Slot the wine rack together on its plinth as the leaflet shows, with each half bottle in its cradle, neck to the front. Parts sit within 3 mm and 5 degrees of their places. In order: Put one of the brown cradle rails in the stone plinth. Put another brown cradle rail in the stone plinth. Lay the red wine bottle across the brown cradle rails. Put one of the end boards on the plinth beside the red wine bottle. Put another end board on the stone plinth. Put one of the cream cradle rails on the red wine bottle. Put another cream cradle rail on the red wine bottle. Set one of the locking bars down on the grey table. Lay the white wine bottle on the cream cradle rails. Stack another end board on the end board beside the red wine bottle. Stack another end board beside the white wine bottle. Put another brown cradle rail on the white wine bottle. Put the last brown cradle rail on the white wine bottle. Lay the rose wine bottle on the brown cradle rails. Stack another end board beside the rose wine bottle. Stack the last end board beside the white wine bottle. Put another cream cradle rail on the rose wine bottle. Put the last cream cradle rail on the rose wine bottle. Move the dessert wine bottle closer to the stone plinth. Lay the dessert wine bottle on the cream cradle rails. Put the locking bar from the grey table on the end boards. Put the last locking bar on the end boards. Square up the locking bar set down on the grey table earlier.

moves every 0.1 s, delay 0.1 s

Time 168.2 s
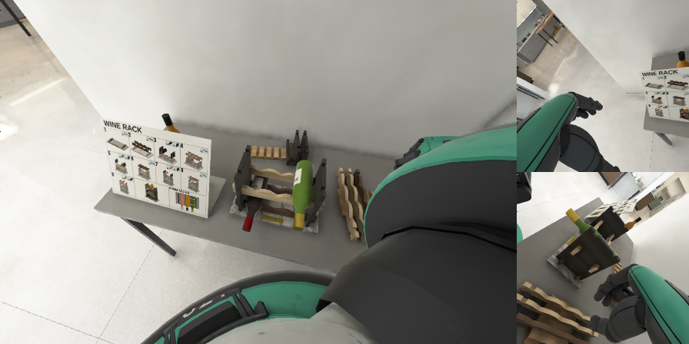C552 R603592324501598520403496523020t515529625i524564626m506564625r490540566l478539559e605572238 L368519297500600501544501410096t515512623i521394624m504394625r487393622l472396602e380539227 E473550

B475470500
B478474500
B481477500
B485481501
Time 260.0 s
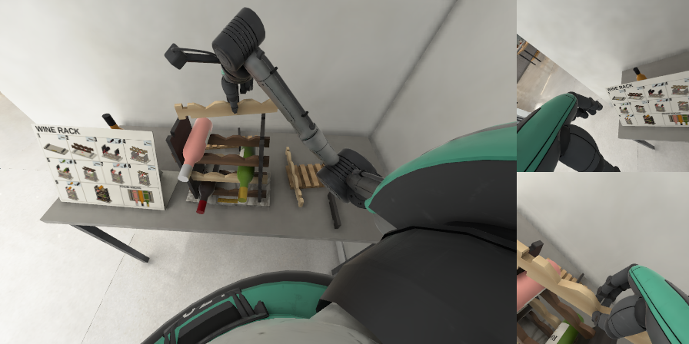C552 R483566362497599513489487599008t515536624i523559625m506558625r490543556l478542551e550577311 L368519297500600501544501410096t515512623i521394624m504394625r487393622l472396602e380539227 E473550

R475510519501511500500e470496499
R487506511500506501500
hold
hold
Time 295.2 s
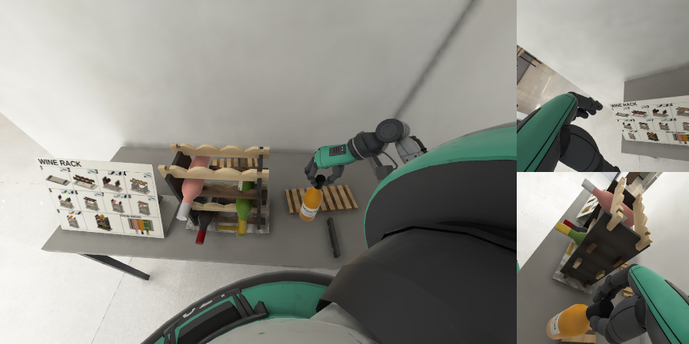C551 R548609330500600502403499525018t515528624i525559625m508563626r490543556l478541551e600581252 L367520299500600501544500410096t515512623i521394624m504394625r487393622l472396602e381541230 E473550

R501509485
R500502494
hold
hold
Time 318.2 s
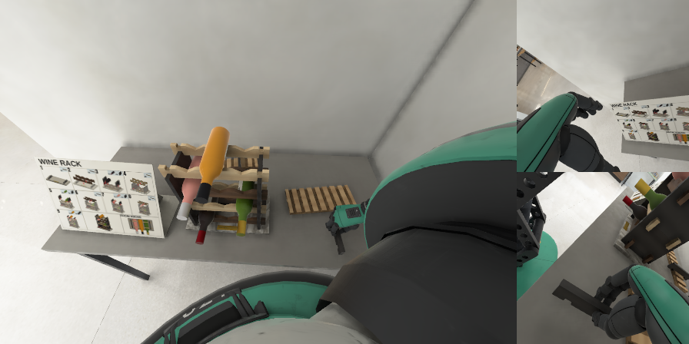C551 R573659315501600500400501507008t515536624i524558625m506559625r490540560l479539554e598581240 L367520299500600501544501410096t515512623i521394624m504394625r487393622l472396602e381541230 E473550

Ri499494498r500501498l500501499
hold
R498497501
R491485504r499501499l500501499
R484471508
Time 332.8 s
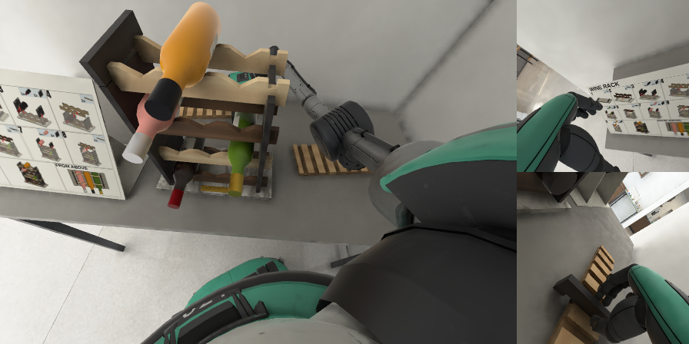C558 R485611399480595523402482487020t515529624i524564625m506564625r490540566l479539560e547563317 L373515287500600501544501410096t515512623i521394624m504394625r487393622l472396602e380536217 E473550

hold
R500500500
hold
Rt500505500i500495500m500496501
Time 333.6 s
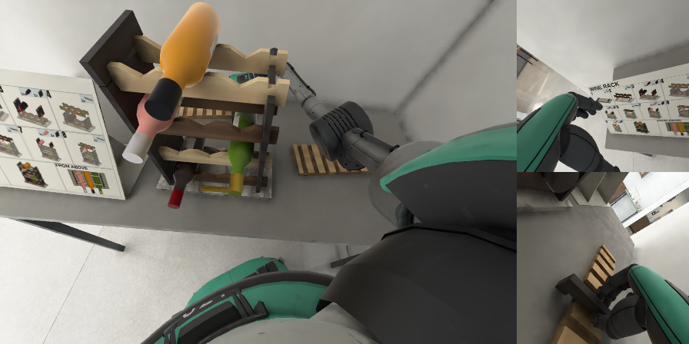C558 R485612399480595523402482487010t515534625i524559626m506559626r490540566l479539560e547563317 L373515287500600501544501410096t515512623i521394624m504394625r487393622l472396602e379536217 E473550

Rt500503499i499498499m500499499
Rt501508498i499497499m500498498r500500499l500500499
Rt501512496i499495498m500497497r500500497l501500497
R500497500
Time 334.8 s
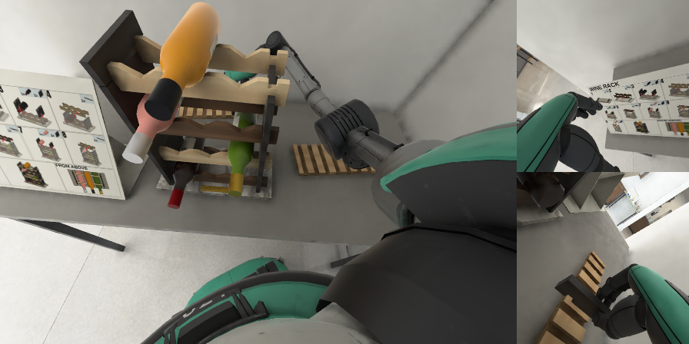C558 R485601399480595523402482487008t515535624i523558626m506558625r490541558l479540553e549562317 L373515287500600501544501410096t515512623i521394624m504394625r487393622l472396602e379536217 E473550

Rr500501498l500501499
hold
R501491497500501500500
R503476491r499501499l500501499
R506462485500502499500
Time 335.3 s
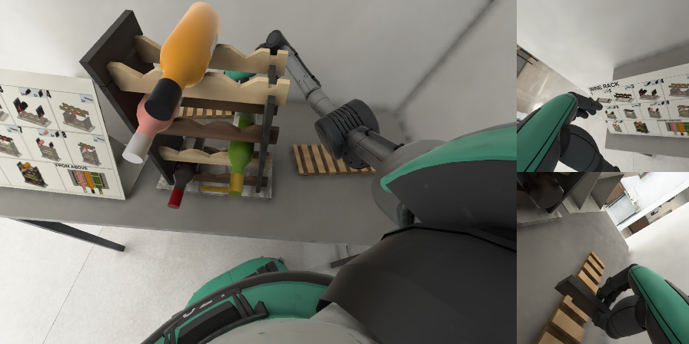C558 R485600398480595523402482488008t515535624i523558626m506558625r490542556l478541552e550562317 L373515287500600501544501410096t515512623i521394624m504394625r487393622l472396602e380536217 E473550

R507453481499502499500
R508449479
R508448479499502499500
R507449479
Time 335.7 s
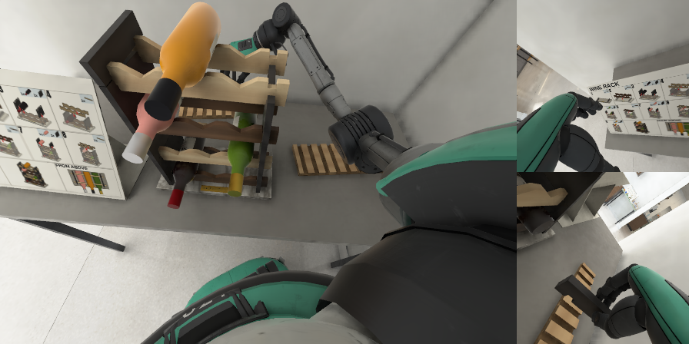C558 R488582391481595524402483490008t515535624i523558626m506558625r490543556l478542551e558563316 L373515287500600501544501410096t515512623i521394624m504394625r487393622l472396602e379536217 E473550

R507448479498502500500
R507448479498502500500
R507447479499502499500
R507447479e506481508
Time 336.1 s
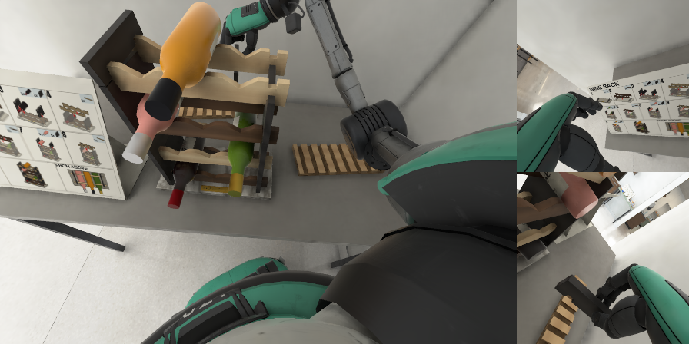C558 R491560382482596523402483493008t515535624i523558626m506558625r490543556l478542551e563560317 L373515287500600501544501410096t515512623i521394624m504394625r487393622l472396602e379536217 E473550

R507447479499501499500
R508448479498502499500
R507448479
R508451476499502500500
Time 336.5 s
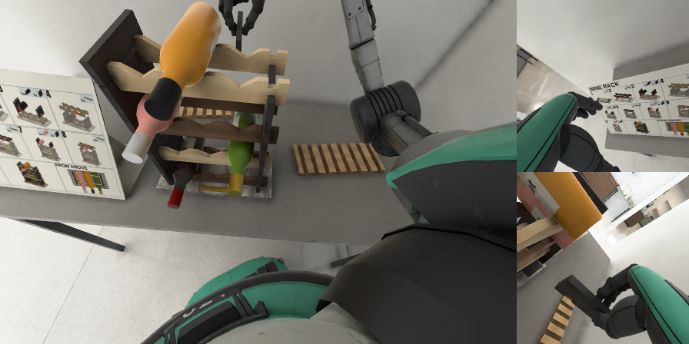C558 R494539373484596522401485496008t515535624i523558626m506558625r490543556l478542551e564552321 L373515286500600501544501410096t515512623i521394624m504394625r487393622l472396602e379536217 E473550

R510454471499502499500e506477505
R513462464499503499500e522476501
R516474457499503499500e533482496
R518490452499503499500e540490490
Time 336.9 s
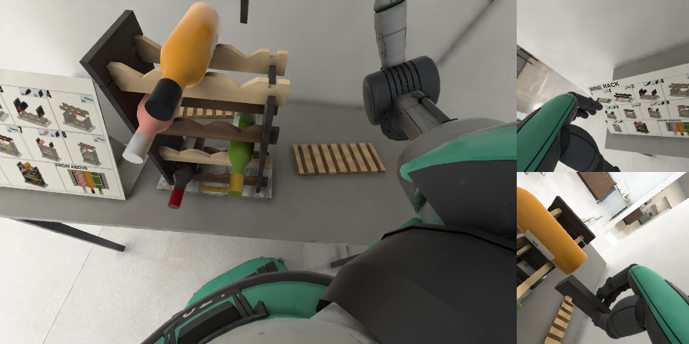C558 R498520361486596522401486499008t515535624i523558626m506558625r490543556l478542551e568542322 L373515287500600501544501410096t515512623i521394624m504394625r487393622l472396602e380536217 E473550

R517503450e539500486
R517512450499501500500
R516518451498502500500
R514517457
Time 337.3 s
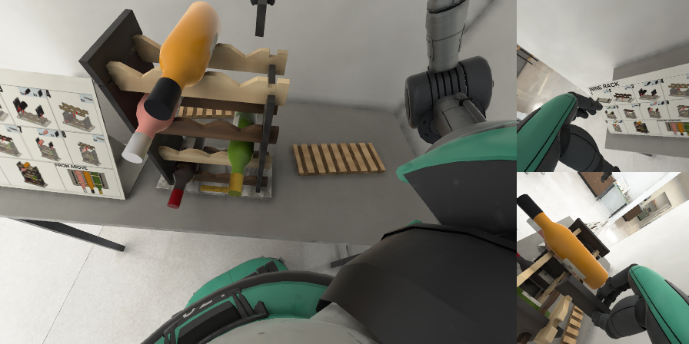C558 R505519340487597522401486502008t515535624i523558626m506558625r490543556l478542551e583541317 L373515286500600501544501410096t515512623i521394624m504394625r487393622l472396602e379536217 E473550

R511514466499501499500
R507509478t500510497
R503505490
hold
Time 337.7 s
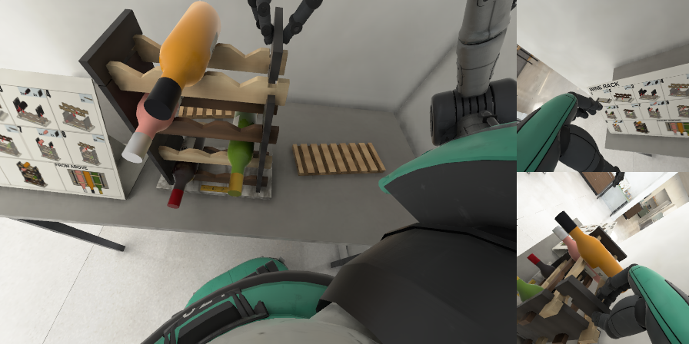C558 R509525326488597522401487504008t515535624i523558626m506558625r490543556l478542551e593544310 L373515286500600501544501410096t515512623i521394624m504394625r487393622l472396602e379536217 E473550

hold
R500499500499500500500
R500499500
hold
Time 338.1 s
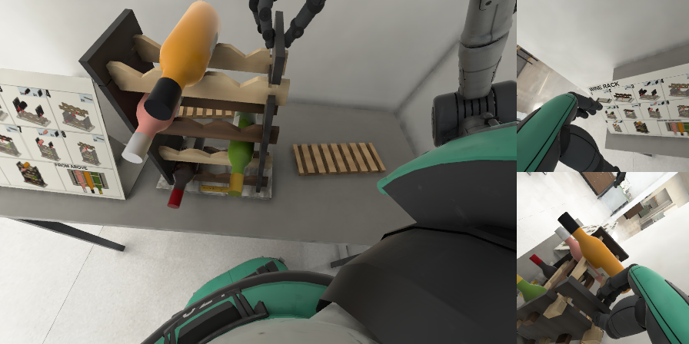C558 R510526325489597521401487505008t514535624i523558626m506558625r490543556l478542551e593544310 L373515286500600501544501410096t515512623i521394624m504394625r487393622l472396602e380536217 E473550

R500501501
R499502501500501499500
R499505501
R499507500
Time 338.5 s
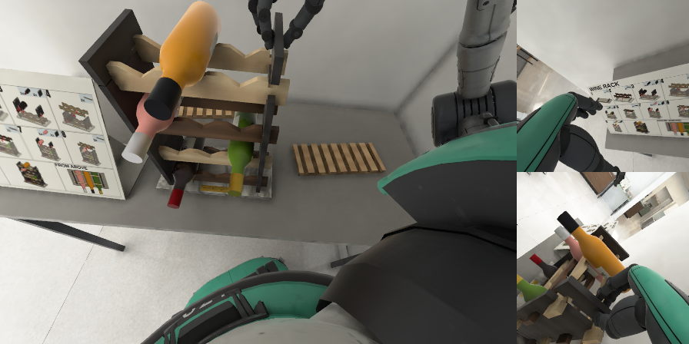C558 R509526325489597521401488505008t514535624i523558626m506558625r490543556l478542551e593544310 L373515286500600501544501410096t515512623i521394624m504394625r487393622l472396602e379536217 E473550

R500509500
R500510500
R500510500
R500509499
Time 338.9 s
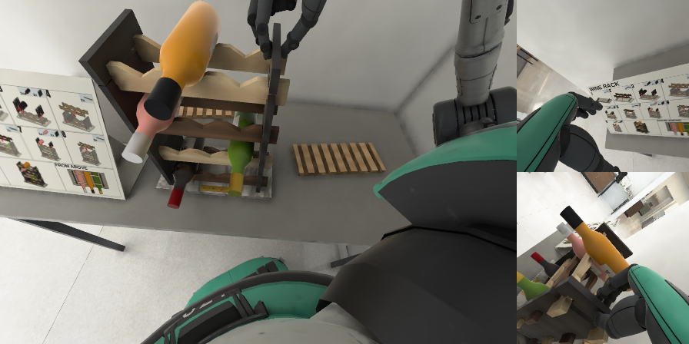C558 R509530326489597521401488505008t514535624i523558626m506558625r490543556l478542551e594546308 L373515286500600501544501410096t515512623i521394624m504394625r487393622l472396602e379536217 E473550

R501506499
R501504499
hold
R500501500
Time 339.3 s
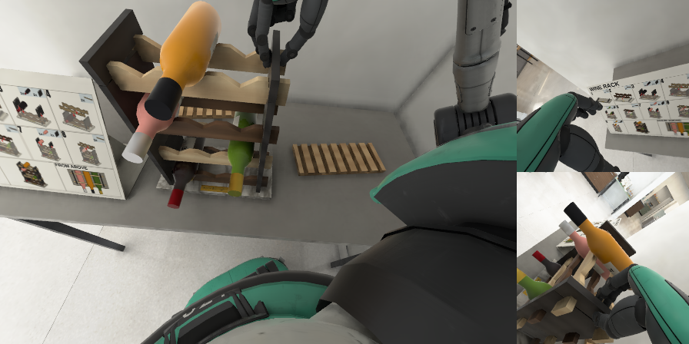C558 R509533325489597521401488505008t514535624i523558626m506558625r490543556l478542551e596547307 L373515286500600501544501410096t515512623i521394624m504394625r487393622l472396602e380536217 E473550

hold
hold
hold
Rt501505499i500497499m500498499
Rt501500500i500499500m500499500
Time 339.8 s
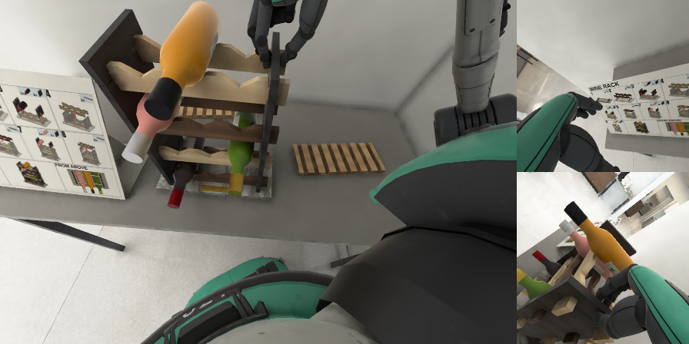C558 R509533325490597521401488505008t514535624i523558626m506558625r490543556l478542551e596548306 L373515286500600501544501410096t515512623i521394624m504394625r487393622l472396602e379536217 E473550

Rt500499500i500501500m500501500
Rt500499500i500502500m500502500
Rt500498500i500503500m500503500
Rt500498500i500503500m500503500
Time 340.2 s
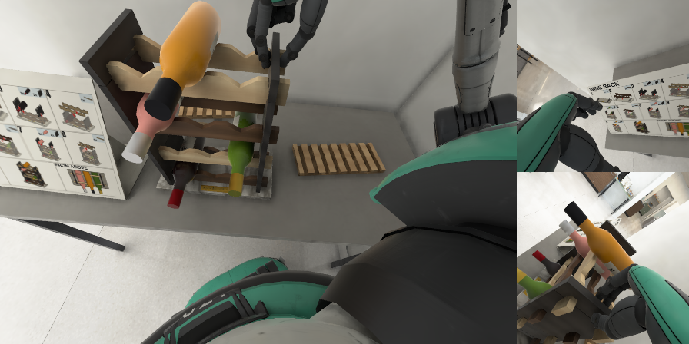C558 R509533325490597521401488505012t514533625i524560626m506560626r490543556l478542551e596548306 L373515286500600501544501410096t515512623i521394624m504394625r487393622l472396602e379536217 E473550

Rt500493500i500508500m500508500r500500503l500498503
Rt501490500i500510500m500510500r500499503l500499503
Rr500498507l501498505
Rr500499504l501500503
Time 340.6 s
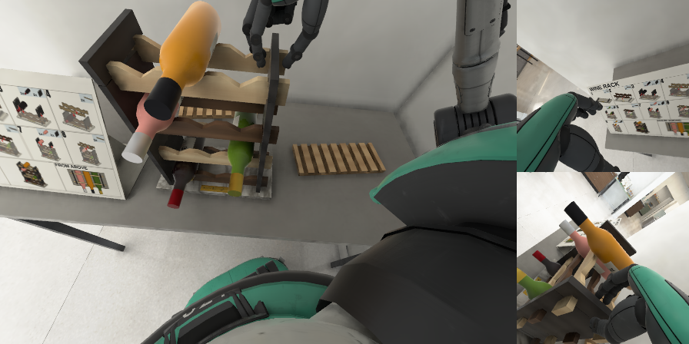C558 R509533325490597521401488505030t515525625i524569626m506569626r490542559l478541554e596548306 L373515286500600501544501410096t515512623i521394624m504394625r487393622l472396602e379536217 E473550

Rl500500503
Rr500500502l500500502
hold
Rr500500502l501500501
R500495500r500500502l501500501
R500487500
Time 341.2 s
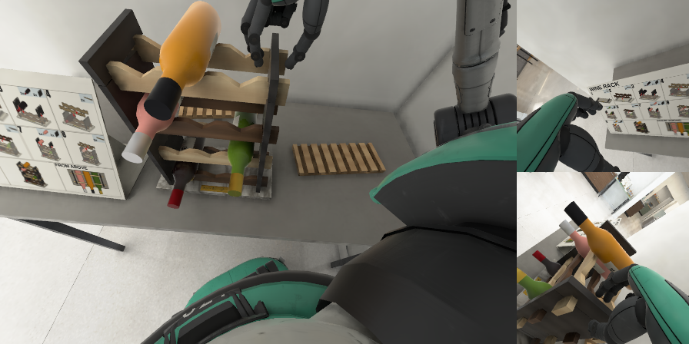C558 R509533325490597521401488505034t515522625i524571626m506571626r490541564l478540558e596548306 L373515286500600501544501410096t515512623i521394624m504394625r487393622l472396602e379536217 E473550

R500479499l500499501
R500474499
R504475501
R511482505r500500501
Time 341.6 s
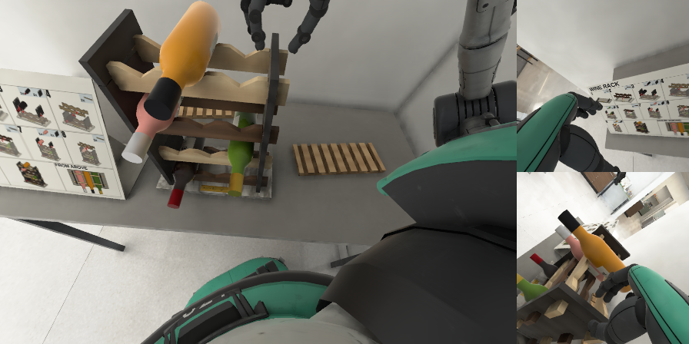C558 R509525325490597521401488505034t515522625i524571626m506571626r490541565l478539559e593543310 L373515286500600501544501410096t515512623i521394624m504394625r487393622l472396602e379536217 E473550

R523491511
R536496518
R544500521e527502477
R544500521e524501478
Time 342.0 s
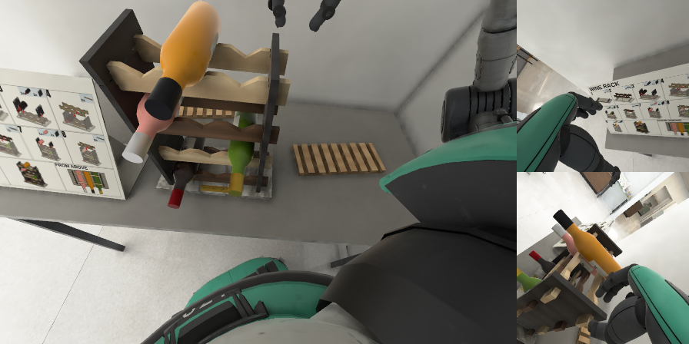C558 R518520330489597521401488506034t515522625i524571626m506572626r490541566l478539559e596542308 L373515286500600501544501410096t515512623i521394624m504394625r487393622l472396602e380536217 E473550

R538500519500500500500e514503485
R530500515e509503490
R519501509e507500493
R508500504
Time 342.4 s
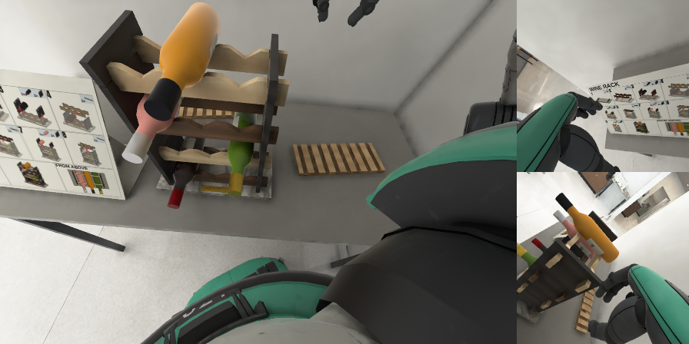C558 R534521338489597521401487506034t515522625i524571626m506572626r490541566l478539559e603543301 L373515287500600501544501410096t515512623i521394624m504394625r487393622l472396602e379536217 E473550

R502499501
hold
hold
Lt505497501i500497499m500499500
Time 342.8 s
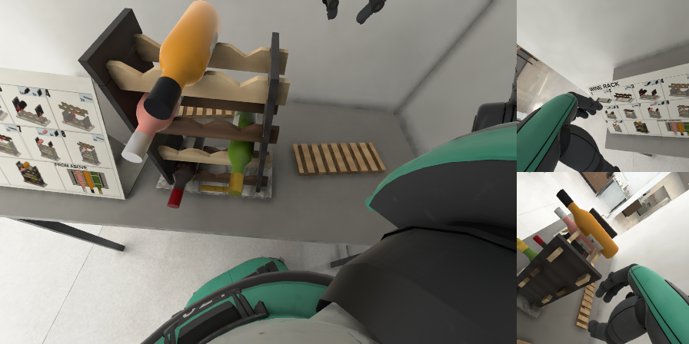C558 R536520339489597521401488506034t515522625i524571626m506572626r490541566l478539559e604542300 L373515286500600501544501410096t515512623i521394624m504394625r487393622l472396602e379536217 E473550

Lt534476501i501487494m500492499r500497499
Lt556446489i503478488m500478494r499488496l498496497
Lt551421468i505469477m500466486r497476488l494493495
Lt512415454i504476480m500466481r496473484l491487489
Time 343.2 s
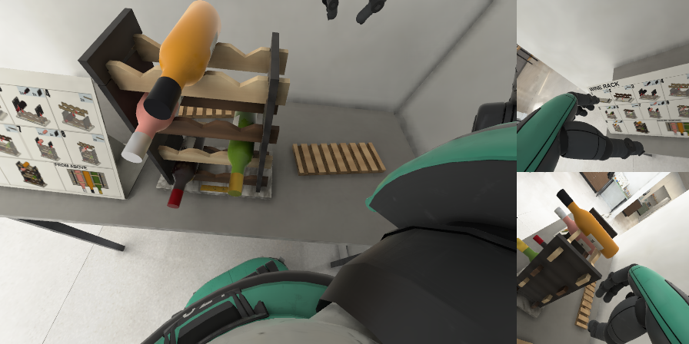C558 R536520339489597521401488506034t515522625i524571626m506572626r490541566l478539559e604542300 L373515286500600501544501410083t565475619i523377616m504377622r487384619l471394602e379536217 E473550

Lt483438463i502487488m500481487l491485486
Li501494494m500491492r498490491l494489490
Lt492492496i499501501m500498498r499496496l497495494
Lt497505505i494523518m500521514r500507505
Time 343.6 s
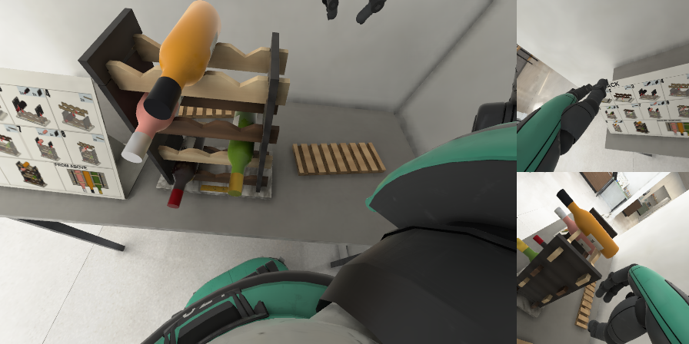C558 R536520339489597521401488506034t515522625i524571626m506572626r490541566l478539559e604542300 L373515286500600501544501410030t560399576i526359600m504349605r483360603l461381590e379536217 E473550

Lt494520511i491556528m500570518r502546519l501519512
Lt483533510i493578520m501598484r505587499l510560511
Lt471542501i498566505m502575457r506583461l515576481
Lt471537494i501536497m501532459r505546447l512553459
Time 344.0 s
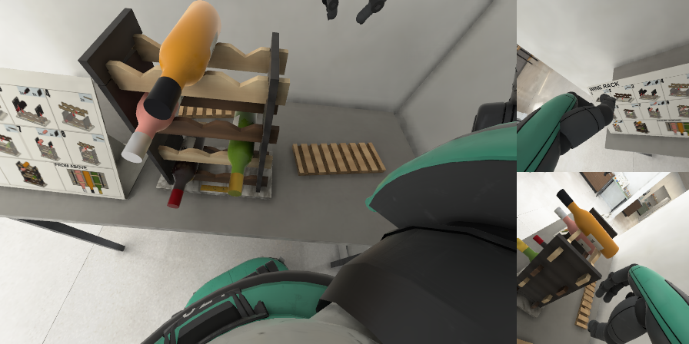C558 R536520339489597521401488506034t515522625i524571626m506572626r490541566l478539559e604542300 L373515286500600501544501410000t546425588i516428629m505441608r486434613l468426604e379536217 E473550

Lt481524496l508518464
Lt492509497i500503499m501502493l503502485
Lt498501497m501500495r500500497l501500495
L508499505501502500500t498501499e500498499
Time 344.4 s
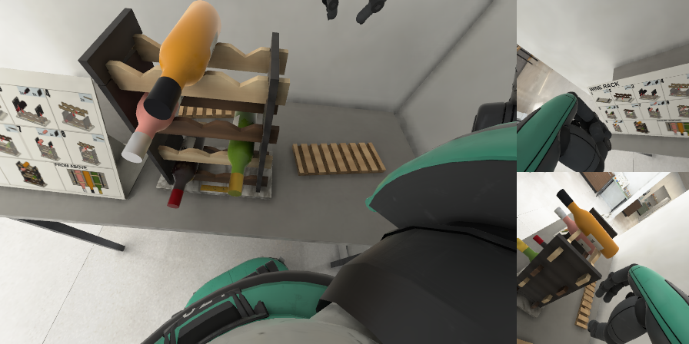C558 R536520339489597521401488506034t515522625i524571626m506572626r490541566l478539559e604542300 L373515286500600501544501410000t523455583i517451625m506457577r490460567l477462561e379536217 E473550

L521500514503504500500t499501499e499494498
L533500523504506501500t499501498e499490499
L540501529505508501500t499500498e499488501
L544499531507509501500t499500499e500487504
